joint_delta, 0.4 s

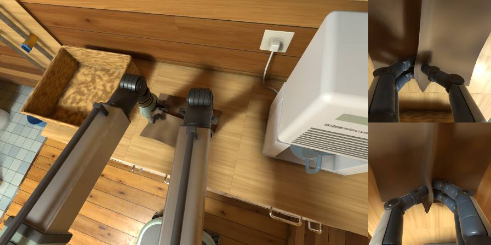R joints -10 80 267 0 -80 11, 718 -53 18, 1 0 -100, 100 -3 1, 2, tips 0 -9 142, 12 10 144, -12 10 145. L joints -2 80 262 0 -79 0, 724 147 18, 1 0 -100, -100 3 -1, 2, tips 0 -7 139, 12 -27 145, -12 -26 145. Torso joints 672. Camera 494 -148 705, 31 24 -92, 29 -94 -15

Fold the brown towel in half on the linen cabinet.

R499507495498503501498t500512494i500488495m500487495 L500507494500503500498t500490494i500514497m500513497
